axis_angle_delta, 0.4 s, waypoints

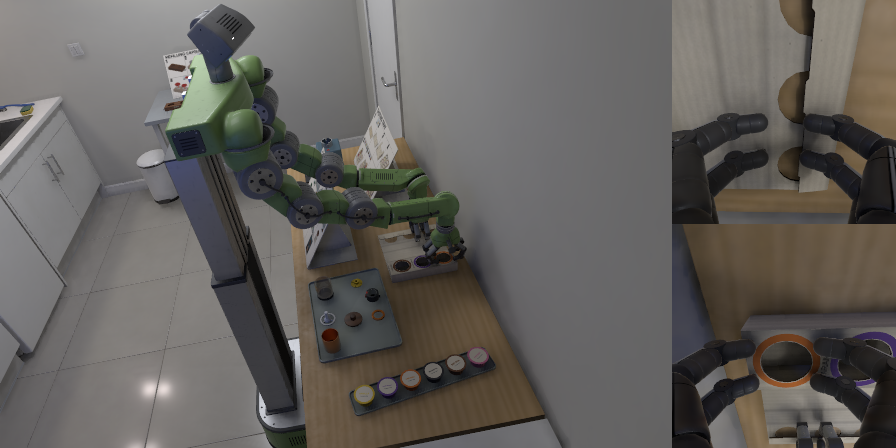R 596 -44 39, 0 9 -100, -100 -1 0, 47, tips 18 -31 131, 18 32 130, -18 31 130, -18 -31 130. L 552 138 7, 0 0 -100, -1 100 0, 29, tips 19 23 132, 18 -21 131, -18 -22 131, -18 23 132. Base. Camera 257 -1237 1203, -1 79 -61, 98 -11 -15

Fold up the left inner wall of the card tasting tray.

right position: -0.6 -0.1 -1.5; rotation: 0.99 0.08 0.12 0.9; gripper: 5.7; thumb: 0.0 0.0 0.2; index: 0.0 1.0 0.7; middle: 0.0 0.1 0.1; ring: 0.0 0.0 0.0
left position: 0.1 -3.5 3.3; rotation: -0.03 0.93 -0.36 0.1; gripper: 2.7; thumb: 0.0 -0.2 -0.1; index: 0.0 0.0 0.0; middle: 0.0 -0.1 0.0; ring: 0.0 -0.1 -0.1
base: 0.0 0.0 0.0
